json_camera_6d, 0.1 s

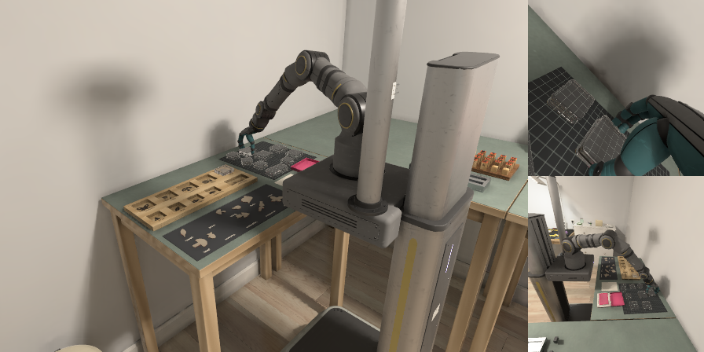R -71 -111 1520, 2 89 46, -69 -32 65, 52, tips 12 7 105, 17 71 105, 3 71 105. Base. Camera 584, -2 -90 -44
{"arm": {"position": [-0.071, -0.111, 1.520], "rotation": [-0.722, 0.335, -0.606, -0.692, -0.320, 0.647], "gripper": 0.052, "thumb": [0.012, 0.007, 0.105], "index": [0.017, 0.071, 0.105], "middle": [0.003, 0.071, 0.105]}, "base": [0.000, 0.000, 0.000]}

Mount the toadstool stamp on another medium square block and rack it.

{"arm": {"position": [-0.075, -0.128, 1.497], "rotation": [-0.721, 0.335, -0.606, -0.692, -0.320, 0.647], "gripper": 0.037, "thumb": [0.013, 0.019, 0.103], "index": [0.017, 0.064, 0.105], "middle": [0.003, 0.067, 0.105]}, "base": [0.000, 0.000, 0.000]}
